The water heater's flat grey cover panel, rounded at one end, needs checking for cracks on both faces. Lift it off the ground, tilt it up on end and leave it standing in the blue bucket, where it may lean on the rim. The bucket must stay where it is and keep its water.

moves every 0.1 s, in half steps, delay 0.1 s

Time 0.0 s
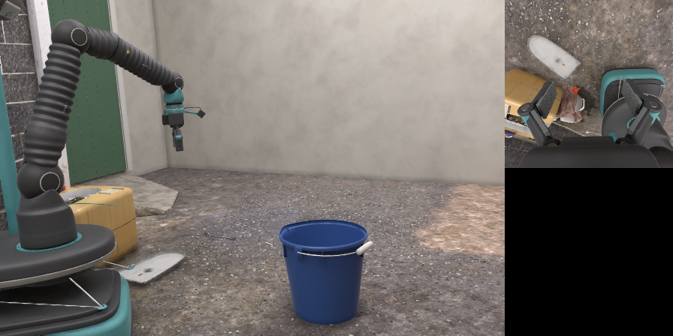C510 R428555679500600500525500403096e369460612

hold
R496510502
R487524505
R475546507500504500500
R463564508500508500500
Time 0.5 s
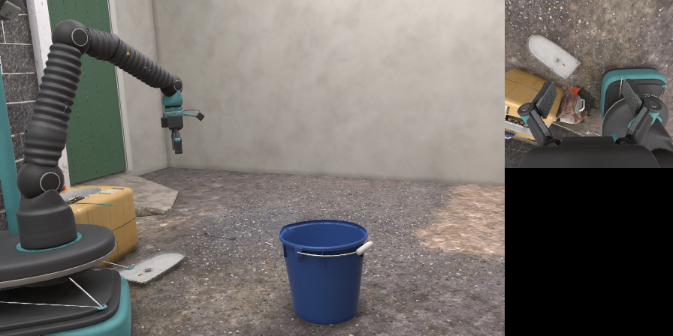C510 R426558680500600500524500403096e370460612

R452578511500514500500
R446584514500518500500
R442588516500520500500
R440590513502520500493
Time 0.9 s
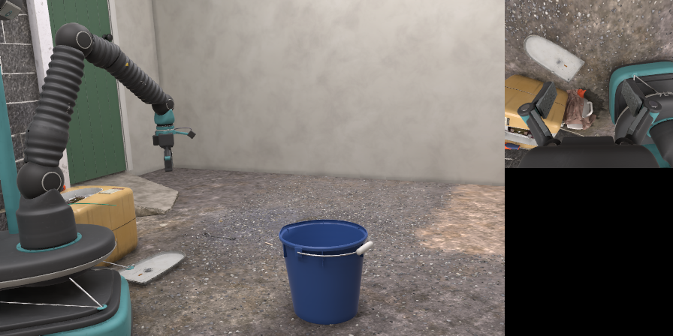C510 R416575683500600499513499401096e370462617

R440592513502520500500
R442592516502520500481
R442592516500520500500
R440590513500520500471
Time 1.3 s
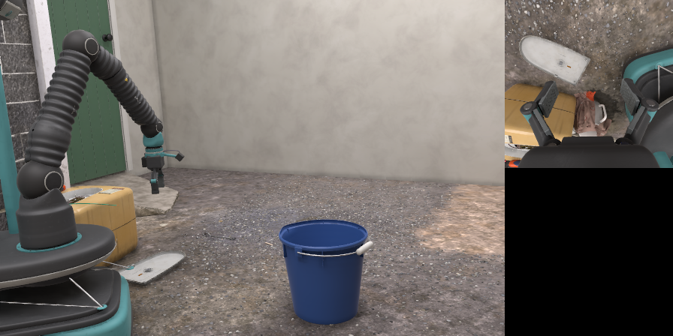C510 R404595686500600500499500400086e371466627

R440590515502520500500
R440590517502520500488
R442592516502520500500
R444590514502520500487
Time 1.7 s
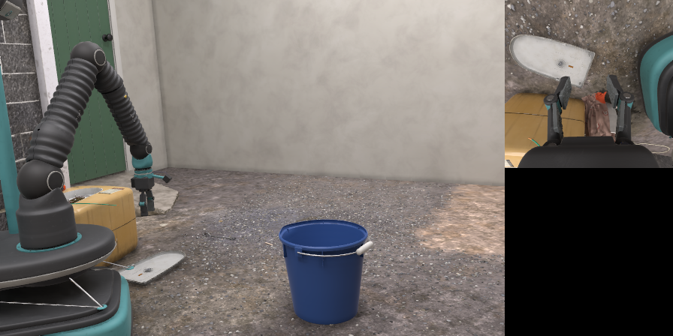C510 R391615689501600500483500401051e370473641

R446590514500520500500
R446590514500520502500
R446594514502520502500
R446596512502520500500
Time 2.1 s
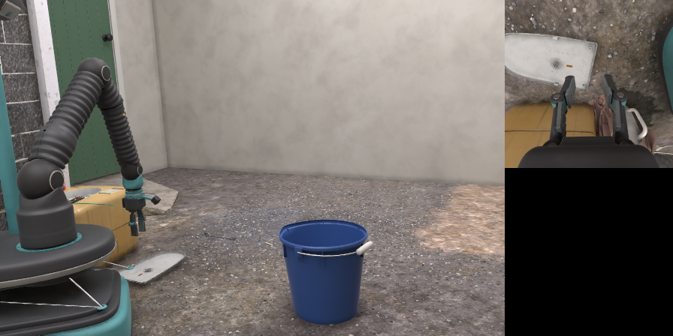C510 R379634692500600499469499405043e369485656

R449598510502520500500
R449596510502520500503
R454592511502518500503
R459584509500514500503
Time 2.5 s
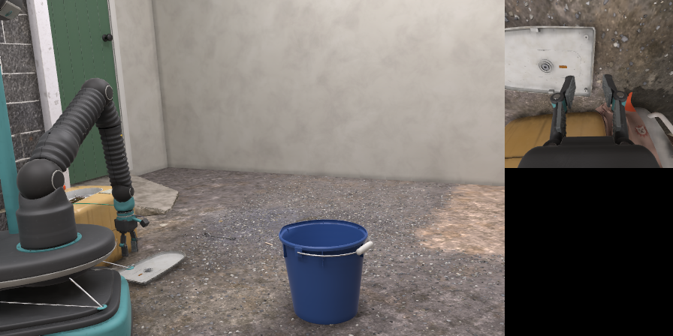C510 R368655695500600500455500411043e364501670

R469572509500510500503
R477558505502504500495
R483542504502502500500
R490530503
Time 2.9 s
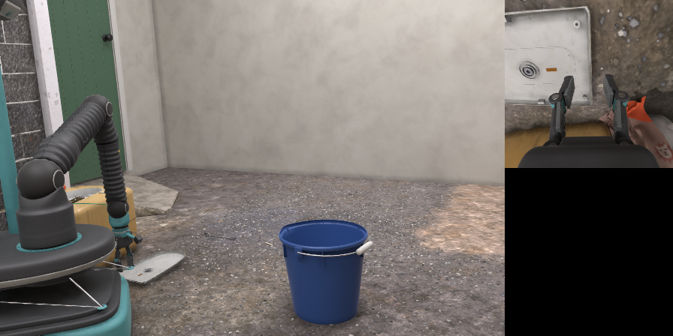C510 R362669696500600500450500413046e360515679

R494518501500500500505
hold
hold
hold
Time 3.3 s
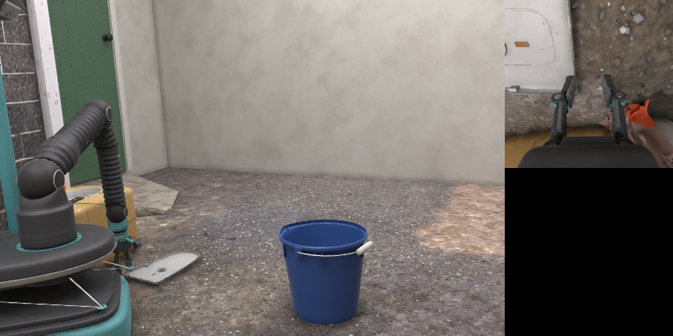C510 R361673697500600499450500413041e358519681

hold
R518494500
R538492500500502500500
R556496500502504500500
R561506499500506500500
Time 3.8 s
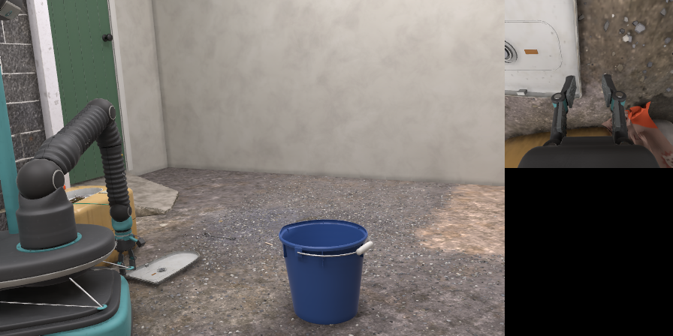C510 R366672697500600500449500414041e362519680

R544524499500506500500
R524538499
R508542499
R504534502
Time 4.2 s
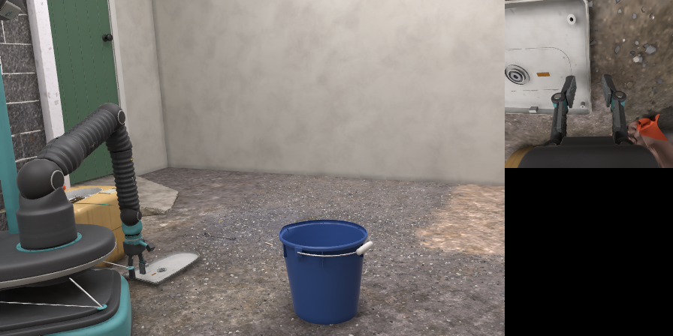C510 R374677696500600500446500416041e370523680

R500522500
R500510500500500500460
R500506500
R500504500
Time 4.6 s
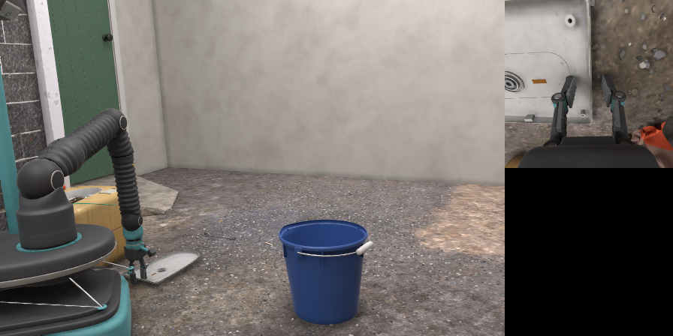C510 R374682697500600500446500416041e370528681

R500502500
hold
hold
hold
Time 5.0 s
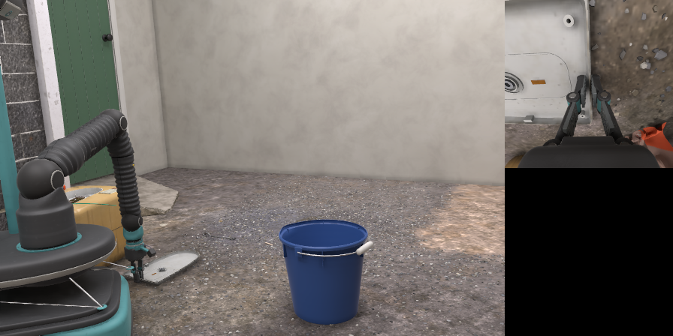C510 R374682697500600500446500416004e370528681

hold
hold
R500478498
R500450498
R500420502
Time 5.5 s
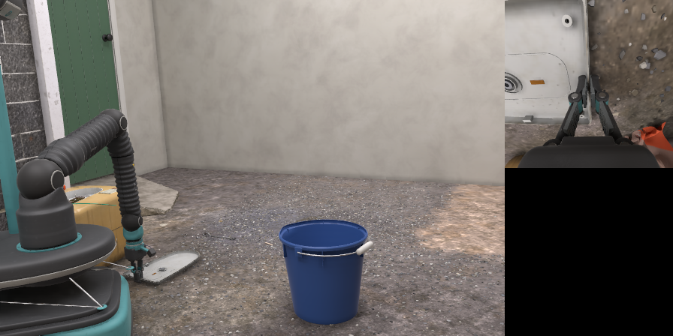C510 R374681696500600499446500416004e370527681

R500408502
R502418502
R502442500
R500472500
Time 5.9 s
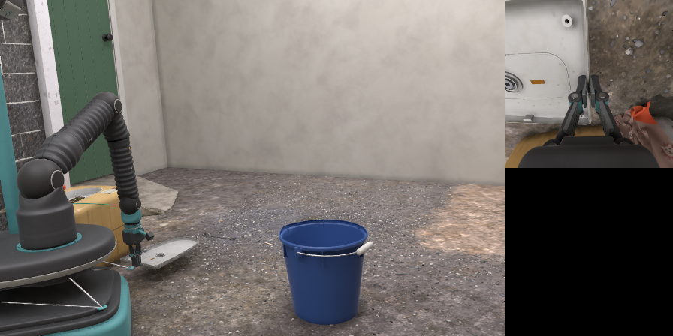C510 R374664697500600500446500416004e369511675

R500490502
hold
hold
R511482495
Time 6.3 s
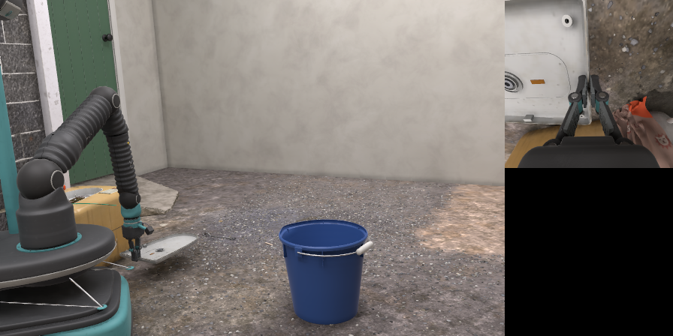C510 R374660697500600499446499416004e368508673

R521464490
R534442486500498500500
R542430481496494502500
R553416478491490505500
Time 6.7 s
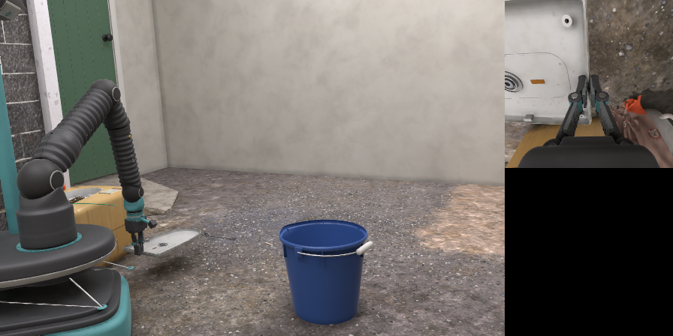C510 R380651694499600499447499415004e371502669

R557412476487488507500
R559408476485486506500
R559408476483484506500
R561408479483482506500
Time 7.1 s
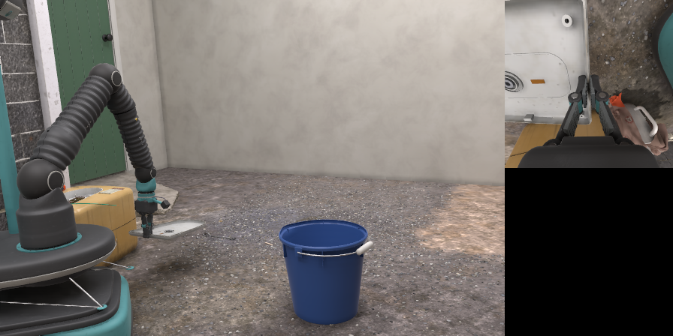C510 R391633689494599489456488411004e377490657

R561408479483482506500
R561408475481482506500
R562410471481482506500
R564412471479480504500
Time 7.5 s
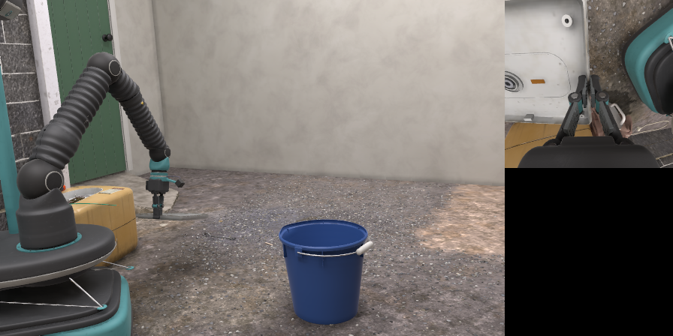C510 R404613684491596475469474408004e380482647

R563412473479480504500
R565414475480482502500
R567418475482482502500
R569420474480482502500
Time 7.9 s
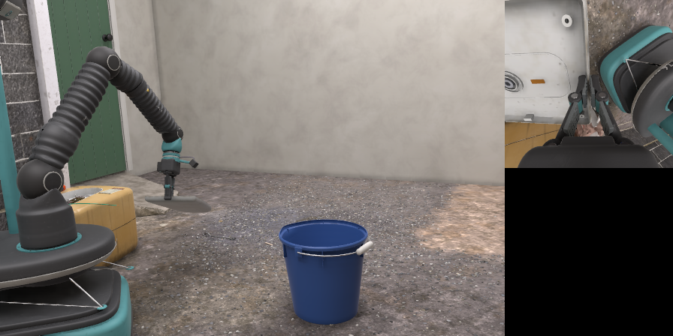C510 R417595678492592461483460410004e382478641

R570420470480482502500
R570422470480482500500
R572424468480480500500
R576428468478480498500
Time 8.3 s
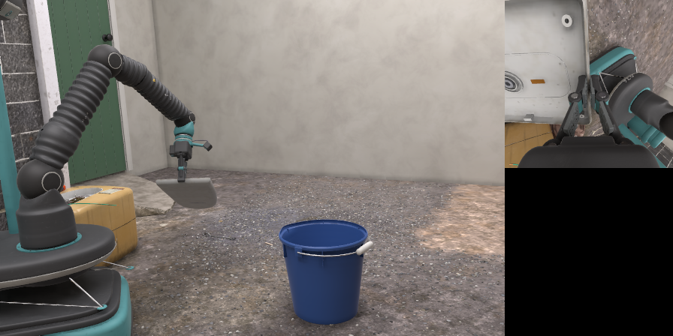C510 R432579671497585447496447415004e385477637

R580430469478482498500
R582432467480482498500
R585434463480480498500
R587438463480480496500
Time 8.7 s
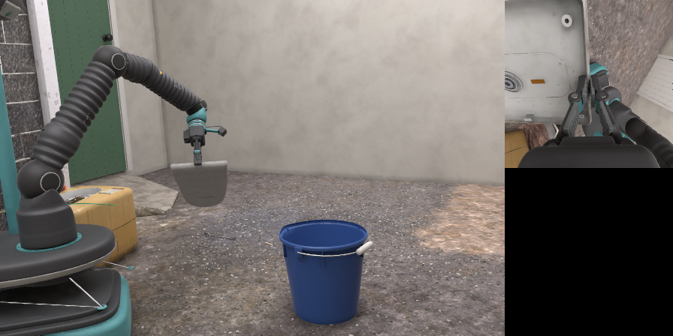C510 R449564664505576435507435424004e389478636

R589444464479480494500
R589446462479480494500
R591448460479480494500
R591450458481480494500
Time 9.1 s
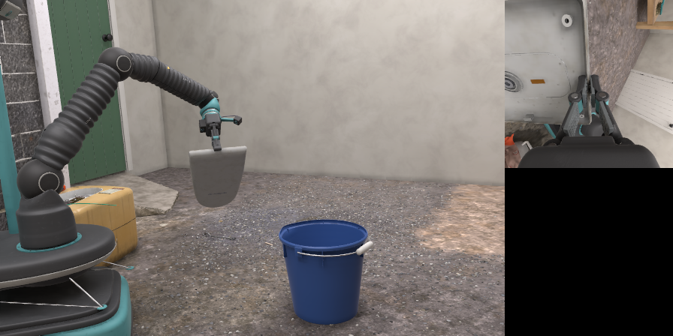C510 R467552655517565426514424436004e393479634

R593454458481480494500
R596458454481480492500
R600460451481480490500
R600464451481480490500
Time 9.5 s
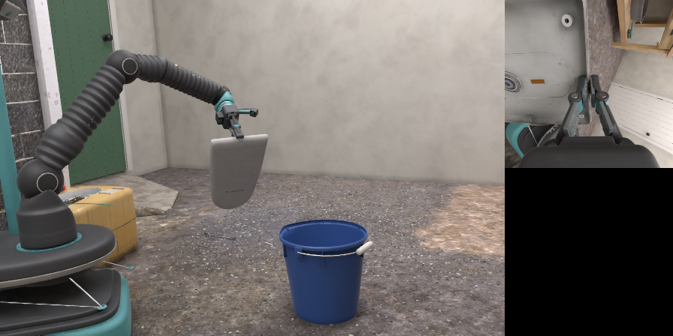C510 R487542646530553421519415450004e399482632

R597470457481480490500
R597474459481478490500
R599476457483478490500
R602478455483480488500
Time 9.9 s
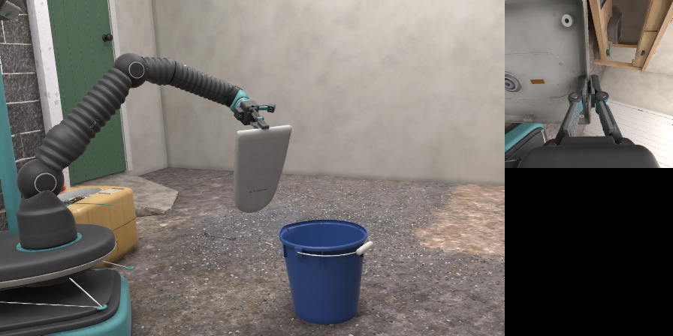C510 R507535636544540419519408465004e406485629

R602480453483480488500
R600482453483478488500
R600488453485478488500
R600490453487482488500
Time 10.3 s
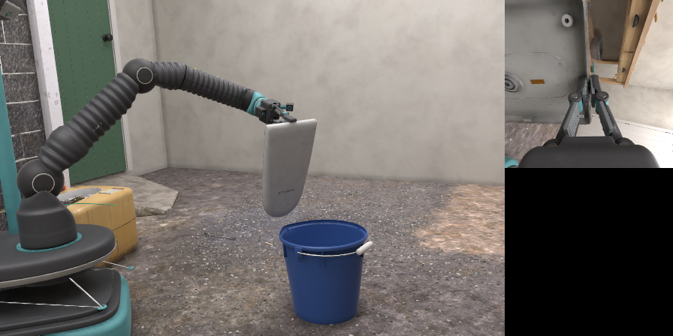C510 R528531625557526422515404479004e414489625

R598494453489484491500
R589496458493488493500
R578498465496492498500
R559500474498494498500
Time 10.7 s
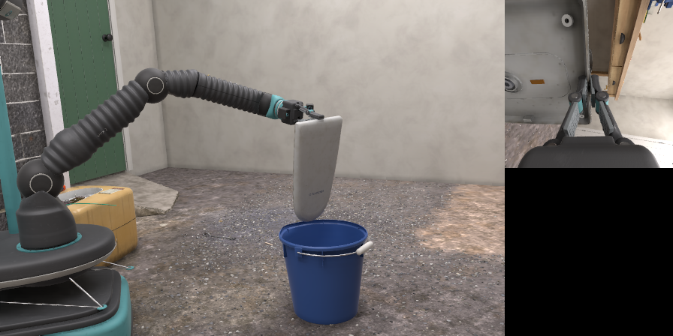C510 R548530615565518426511402486004e423497620

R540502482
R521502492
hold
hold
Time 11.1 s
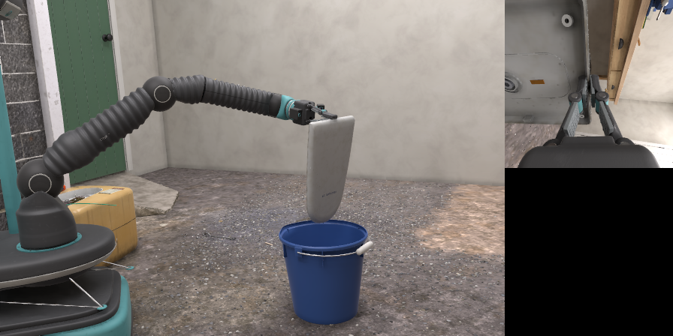C510 R555530612566517427511401487004e428503618

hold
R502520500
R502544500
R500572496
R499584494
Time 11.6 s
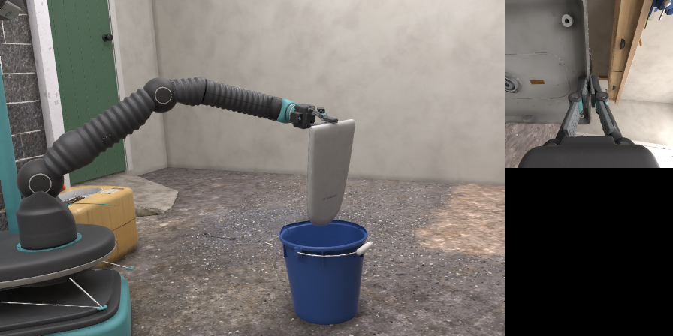C510 R555535612566517427511401487004e429505618

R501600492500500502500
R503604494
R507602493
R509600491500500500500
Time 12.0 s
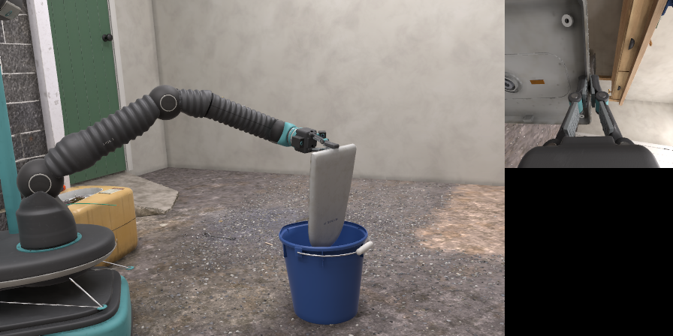C510 R555555610566517427511401487004e433511619

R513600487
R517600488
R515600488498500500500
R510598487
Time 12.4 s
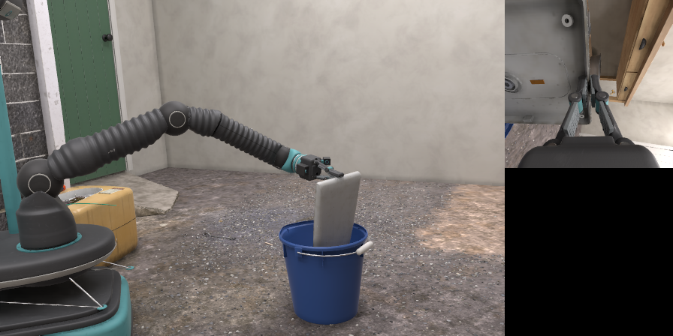C510 R558576608566517427511401487004e438525619

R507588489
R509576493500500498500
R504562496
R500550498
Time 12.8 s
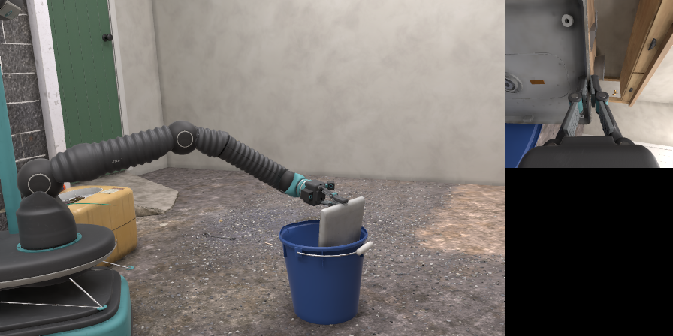C510 R560595606566516427510401488004e442539619

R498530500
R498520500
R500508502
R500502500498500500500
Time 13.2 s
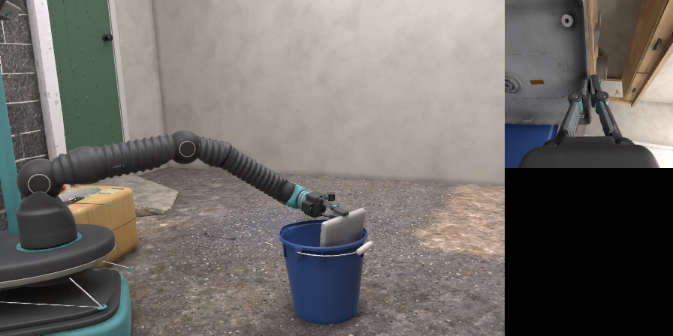C510 R560603606566516427510401488004e443545620

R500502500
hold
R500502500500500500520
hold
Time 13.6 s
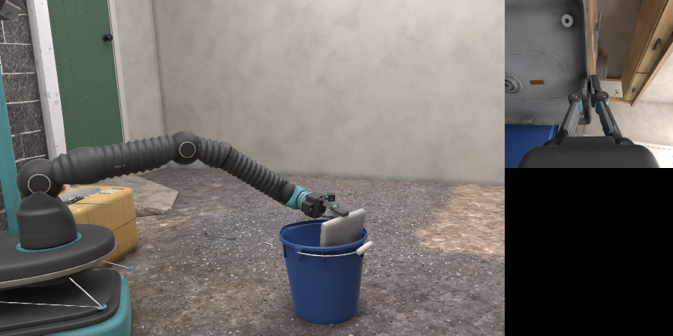C510 R560603606566515427510401488004e443546620

hold
hold
hold
hold
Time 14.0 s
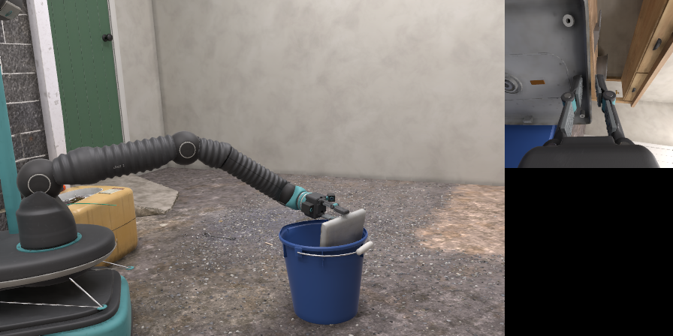C510 R560603606566515427510401488026e443546620

R498500502
R489498511
R479496524
R468488537
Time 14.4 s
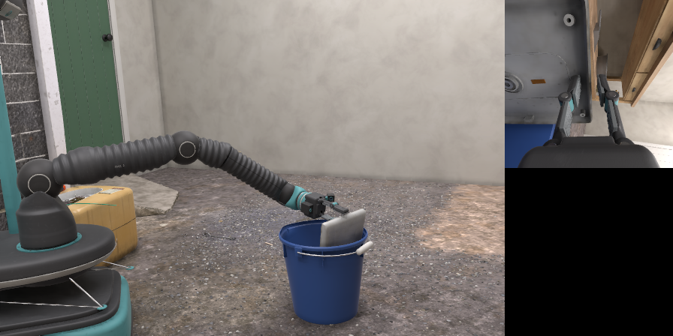C510 R559603607566515427510401488026e443545620

R459480546500500500540
R452460553500500500540
R450444553500500500540
R455430543500502500540
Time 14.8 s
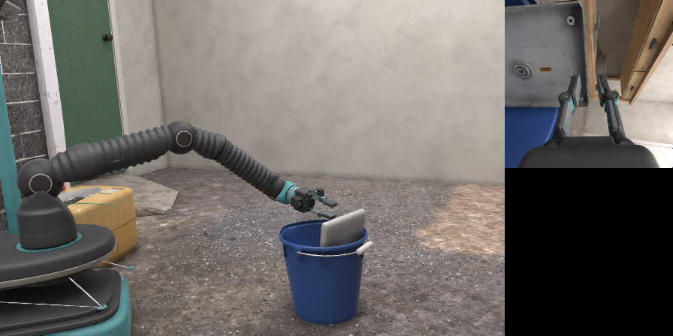C510 R551599616567515427510401489026e439536626

R466430532500502500540
R480438520500502500540
R488456513500500500540
R495476506500500500530
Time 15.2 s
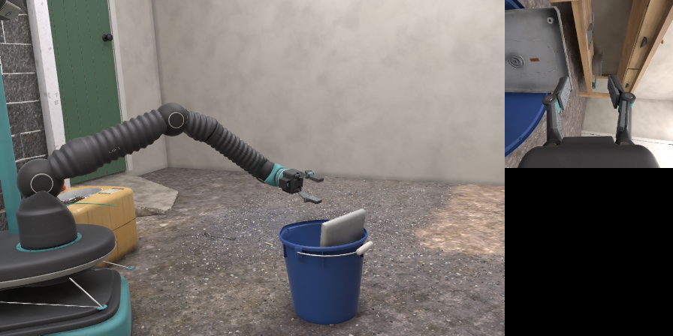C510 R544585623567515427510401489066e433523629

hold
hold
hold
hold
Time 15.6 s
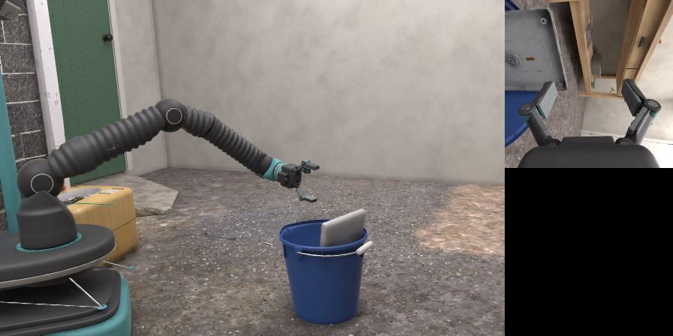C510 R543582624567515427510401489096e432521629

hold
hold
hold
hold
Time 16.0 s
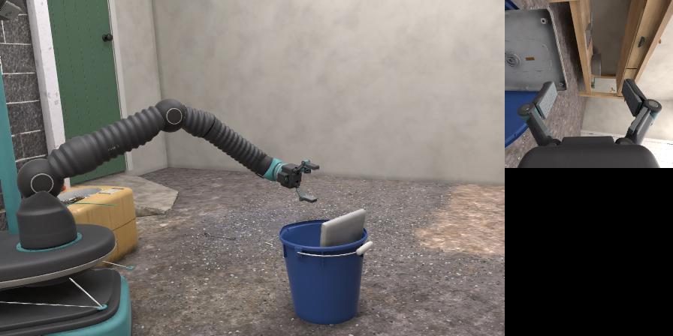C510 R543582624567515427510401489096e432521629

hold
hold
hold
hold
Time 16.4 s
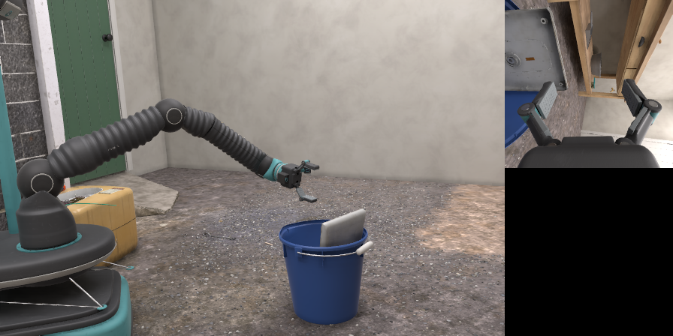C510 R543582624567515427510401489096e432521629

done
